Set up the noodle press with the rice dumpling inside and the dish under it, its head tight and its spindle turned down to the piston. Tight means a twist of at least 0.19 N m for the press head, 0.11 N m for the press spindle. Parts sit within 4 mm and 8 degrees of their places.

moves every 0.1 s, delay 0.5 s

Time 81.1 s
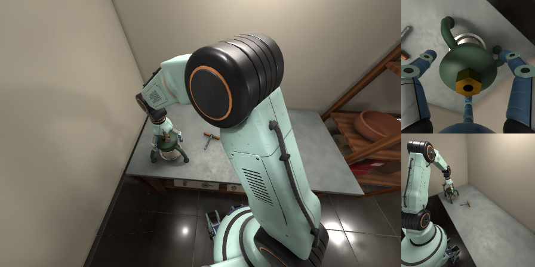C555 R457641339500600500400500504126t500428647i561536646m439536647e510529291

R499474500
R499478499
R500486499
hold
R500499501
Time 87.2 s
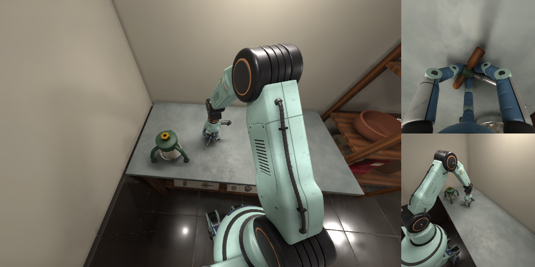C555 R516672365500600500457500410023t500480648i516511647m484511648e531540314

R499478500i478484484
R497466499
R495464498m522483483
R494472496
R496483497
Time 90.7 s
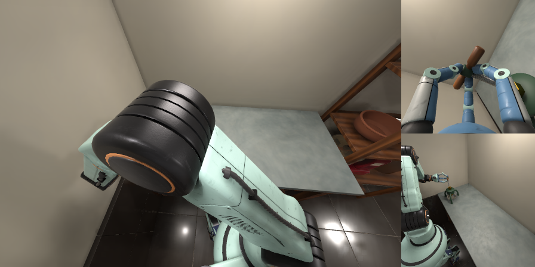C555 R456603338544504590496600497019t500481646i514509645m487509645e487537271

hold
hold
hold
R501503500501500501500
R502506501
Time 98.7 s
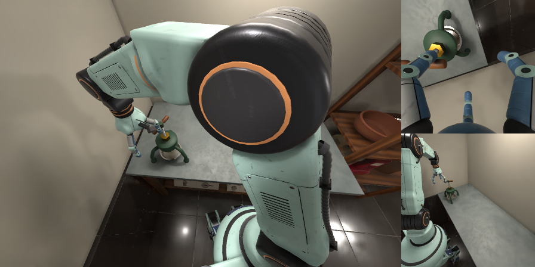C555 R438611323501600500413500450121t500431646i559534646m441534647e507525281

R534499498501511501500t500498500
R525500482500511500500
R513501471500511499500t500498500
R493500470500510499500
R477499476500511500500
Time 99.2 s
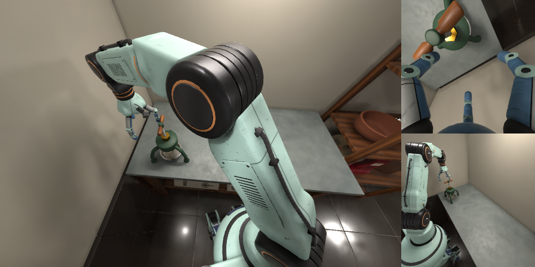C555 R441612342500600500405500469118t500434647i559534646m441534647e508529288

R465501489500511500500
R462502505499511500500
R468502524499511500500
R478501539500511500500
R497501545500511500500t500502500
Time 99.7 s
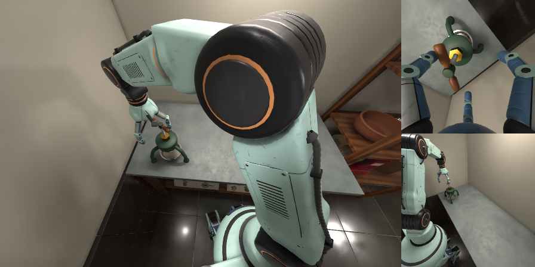C555 R446612331500600500401500489120t500431647i559534646m441534647e512523282

R516502541500511501500
R531501529501511501500
R538500513501510500500
R536499495501510500500
R530499481500511500500t500499500
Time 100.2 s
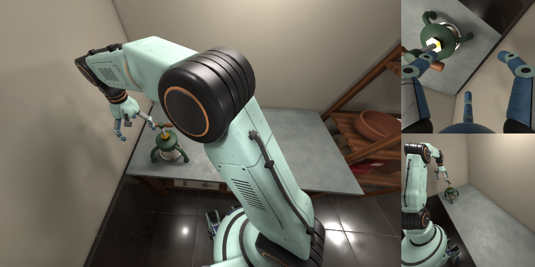C555 R431612341501600500400501510120t500431646i559534646m441534647e500536291

R514499472500511500500t500498500
R498500470500511499500
R480501478500511499500
R468501491500511500500t500499500
R467502510499511500500
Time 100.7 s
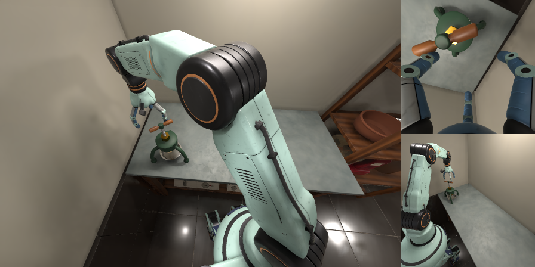C555 R447613349499600500405499530118t500434647i559534646m441534647e511528290

R472502525499511500500
R486503537500511500500
R502503541500511501500t500502500
R520501538500511501500
R534500529501510500500t500502500
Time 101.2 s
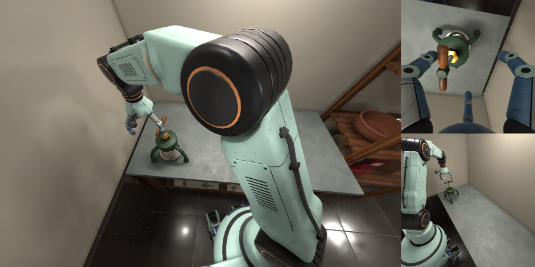C555 R441613339500600501413500549120t500431647i559534646m441534647e505530288

R540499511501510500500
R538500493501511500500
R528499477500511500500
R514499468500511500500t500498500
R496499469500511500500
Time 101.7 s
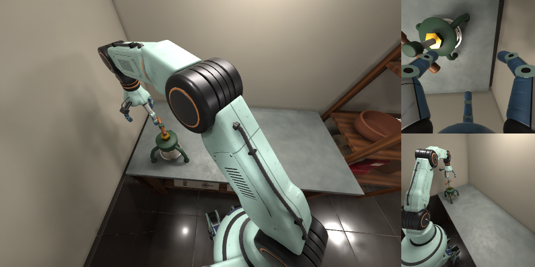C555 R441614357500600499425501566120t500432646i559534646m441534647e504538298

R482500476500511499500
R472501492499511499500t500498500
R472501504499510500500
R492501500500506500500
R516499490500502500500
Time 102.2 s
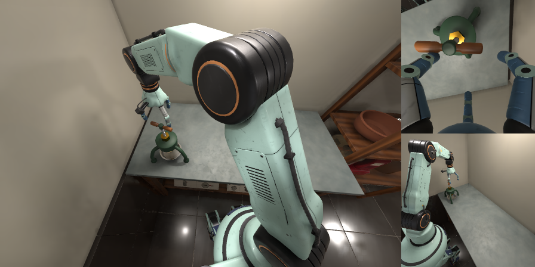C555 R454613349499600501440499580119t500433647i559534646m441534647e513526289

R531497483t500501500
R534498482
R521500489
R507500496
hold
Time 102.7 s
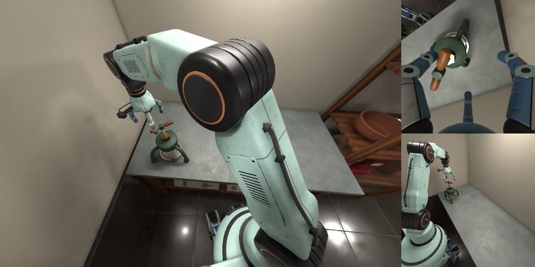C555 R447614345501600500453500588120t500431647i559534646m441534647e511527288

hold
hold
Rt500506500i494497500m505497500
Rt500512500i489494500m510494500
Rt500511500i489494500m510494500
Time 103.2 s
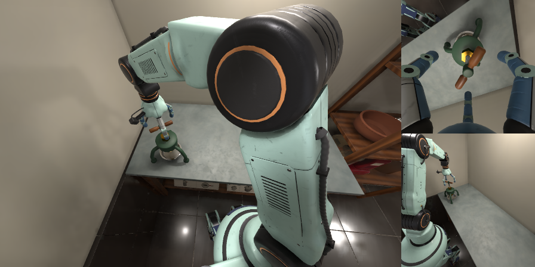C555 R457613339500600500453500588120t500432647i559534646m441534647e518521284

Rt500507500i489494500m510494500
Rt500504500i489494500m511494500
Rt500504500i489494500m511494500
Rt500506500i490494500m510494500
Rt500508500i490494500m510494500
Rt500510500i490494500m510494500
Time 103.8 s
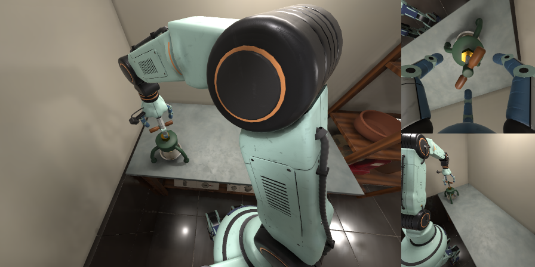C555 R457613339500600500453500588097t500443647i548528646m451528647e517521284

Rt500512500i490494500m511494500
Rt500512500i490494500m511494500
Rt500512500i490494500m511494500
Rt500512500i490494500m511493500
Rt500512500i498499500m511492499
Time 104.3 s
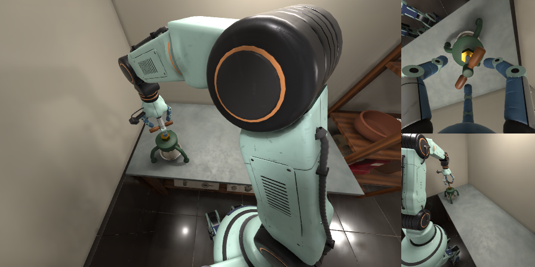C555 R457613339500600500453500588067t500452647i533519647m466519647e517521284

Rt500513500i502501500m512492499
Rt500513500m507494499
R500501498t500512500m507494498
Rt500503498i494494498m506494496
Rt500508494i485489493m514489491
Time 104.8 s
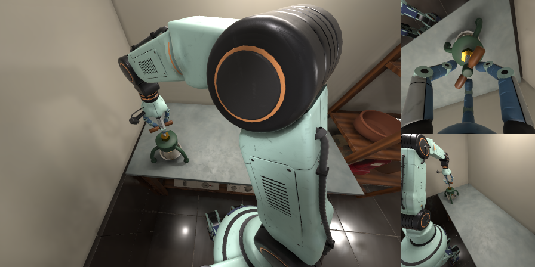C555 R457613339500600500453500588034t500471647i519512647m480514648e517521284

Rt500515490i478484487m521484485
Rt500517490i484488490m520484485
Ri486490492
R500499499500502500500t500516491m518484486
R500500499500511500500
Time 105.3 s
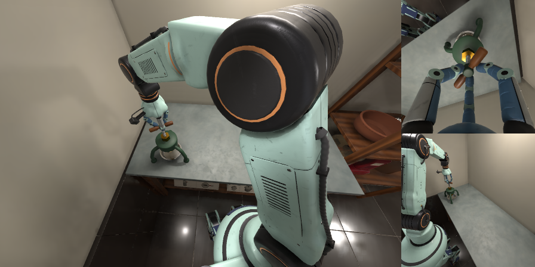C555 R457613339500600500453500588021t500482647i518513646m489510647e517521284

R500500499500522500500
R500500498500533500500
R500501498500540500500i487489492m517483486
R500501498500544500500
R500501498500545500500
R499502499500545501500m516481486
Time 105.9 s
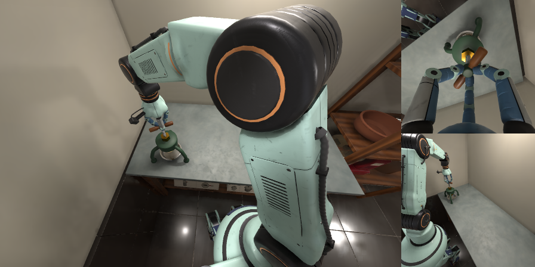C555 R457614339500600500463500593015t500483646i513510644m491509646e517521284

R499502499500543501500i485490491m514481487
R498502499500537500500t500515492i484491491m513481487
R498503500500530500500i484492491m512480488
R498503500500517500500i482494491m508480490
R498503500500507500500m506477490
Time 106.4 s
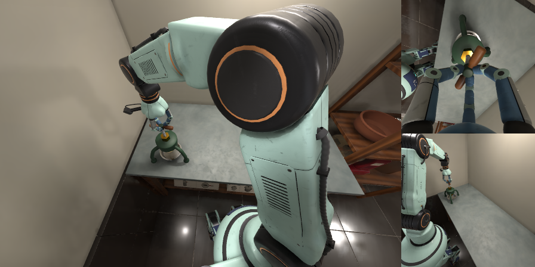C555 R457614339500600500537500593014t500483645i514508645m492509645e518521284

Ri482496492m504476490
hold
R497503500500500501500t500513494i487496494m505482492
R497502500500494501500t500504498i495499498m502495498
R497502501501487501500t500499500i501500500m499501500
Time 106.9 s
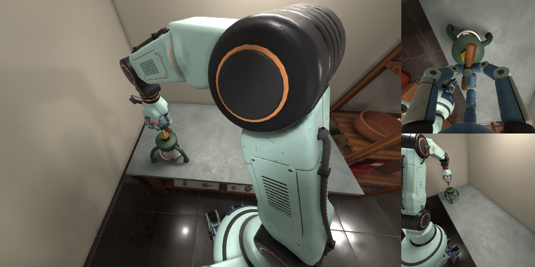C555 R458614339500600500577500564015t500482646i516505645m498511644e517521284

R497501501501479500500t500497500i502501500m497502500
R498500500500476500500t500495500i505501500m497502500
R499493500500484500500t500482500i517509501m476510501
R499482501500494501500t500482501i524514501m469511501
R499466501500498501500i525514501m476507502
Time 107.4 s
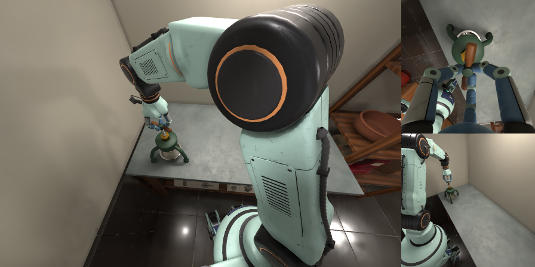C555 R457614339500600500572500569016t500482646i517506645m497511644e517521284

R500456501500498500500i507506500m489502501
R501460501t500498500i498500501
R500471501500499500500i494498501
R500484501500499500500m499499500
Ri498499500
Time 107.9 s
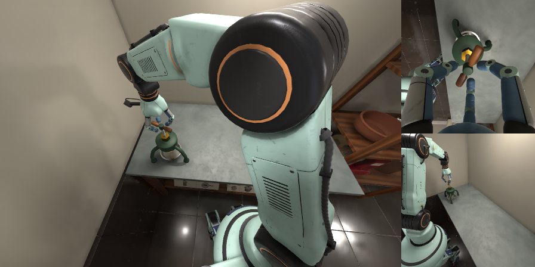C555 R457608339500600500551500586057t500463646i534518646m472520646e519520282

R500500500
R500500499
R500500499
hold
R500501500
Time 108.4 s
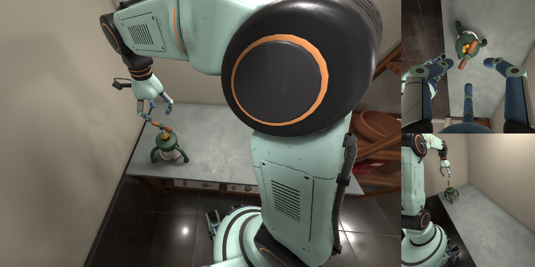C555 R457593340500600500549500587064t500460647i535521647m466520646e521518281

hold
hold
hold
hold
hold
hold
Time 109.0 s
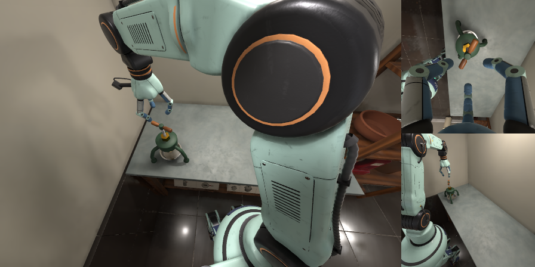C555 R457593339500600500549500587064t500460647i535520647m465520646e521518281

hold
hold
hold
hold
hold
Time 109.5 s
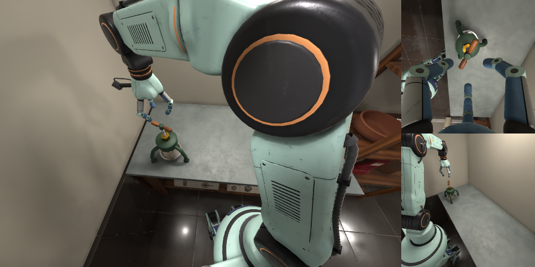C555 R457593339500600500549500587064t500460647i535520647m465520646e521518281

hold
hold
hold
hold
hold
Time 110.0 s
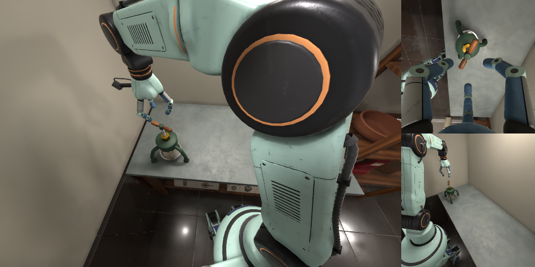C555 R457593339500600500549500587064t500460647i535520647m465520646e521518281

done
